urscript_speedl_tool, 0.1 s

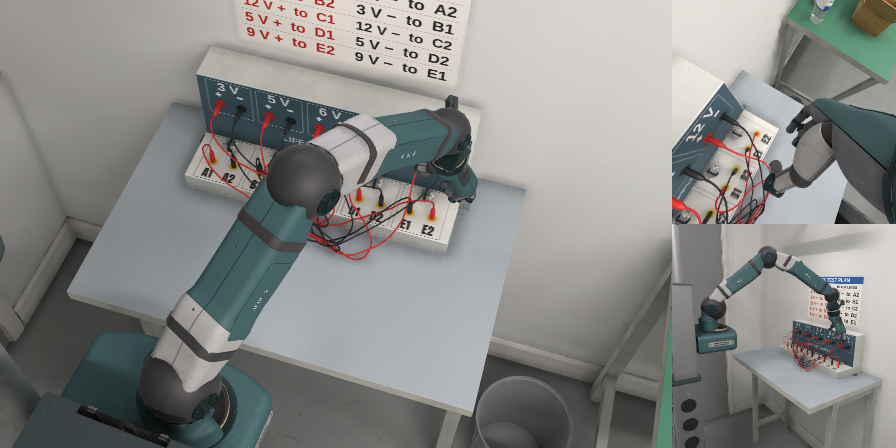R 190 1293 949, -42 82 40, 78 55 -30, 33, tips 15 14 109, 15 80 110, 7 43 74. Base. Camera 1517, 0 83 55, 100 0 0

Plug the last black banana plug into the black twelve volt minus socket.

speedl(in_tool([-0.088, -0.046, -0.071, -0.01, 0.02, 0.04]), a=5)
rq_move(168)
set_thumb([0.000, 0.000, 0.000])
set_index([0.000, 0.000, 0.000])
set_middle([0.000, 0.000, 0.000])
set_base([0.000, 0.000, 0.00])
